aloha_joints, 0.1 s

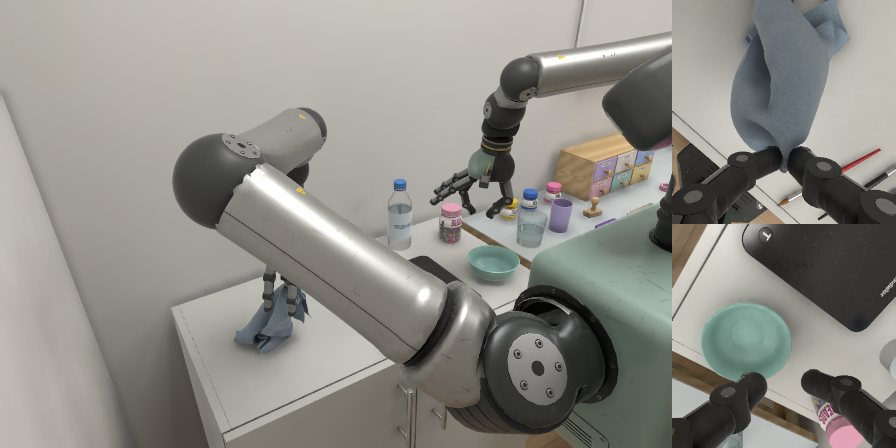R joints 135 33 -119 108 -73 27 121, 529 -175 994, 14 0 -99, 75 66 10, 21, tips 0 -20 145, 23 102 129, 0 19 146, -23 102 129. L joints 133 38 -128 100 -75 28 -81, 551 268 965, 5 1 -100, 70 -72 3, 0, tips 0 10 145, 23 -78 145, 0 -7 147, -23 -78 145. Torso joints 608. Camera -175 542 1510, 78 -39 -49, -48 -88 -5
[2.326, 0.666, -2.227, 1.744, -1.307, 0.491, -1.409, 0.00, 0.000, 0.010, 0.145, 0.023, -0.078, 0.145, 0.000, -0.007, 0.147, -0.023, -0.078, 0.145, 2.354, 0.571, -2.076, 1.892, -1.274, 0.465, 2.110, 0.17, 0.000, -0.020, 0.145, 0.023, 0.102, 0.129, 0.000, 0.019, 0.146, -0.023, 0.102, 0.129, 0.608]

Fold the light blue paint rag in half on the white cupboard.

[2.294, 0.676, -2.217, 1.811, -1.277, 0.461, -1.341, 0.00, 0.000, 0.001, 0.141, 0.023, -0.078, 0.145, 0.000, 0.008, 0.140, -0.023, -0.078, 0.145, 2.355, 0.571, -2.076, 1.892, -1.274, 0.465, 2.109, 0.16, 0.000, -0.020, 0.145, 0.023, 0.103, 0.129, 0.000, 0.018, 0.146, -0.023, 0.103, 0.129, 0.607]
